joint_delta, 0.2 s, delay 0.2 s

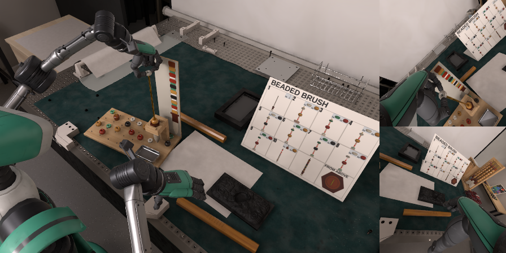R joints 96 92 -42 140 -94 102 -114, 382 -311 1033, 0 0 -100, 92 -38 0, 96, tips 15 -12 123, 21 106 124, 4 106 125, -13 107 122, -28 104 102. L joints 125 15 -67 71 72 -99 45, 594 12 1163, 0 0 -100, -99 12 0, 8, tips 18 -31 106, 18 -62 108, 7 -45 64, -10 -42 58, -22 -41 52. Torso joints 153. Base. Camera 116 -598 1706, 52 47 -72, 66 -75 -1

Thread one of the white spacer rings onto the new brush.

L492505499512497503506496t500498499i500503499m500500500r500501501l500501501 B500500500
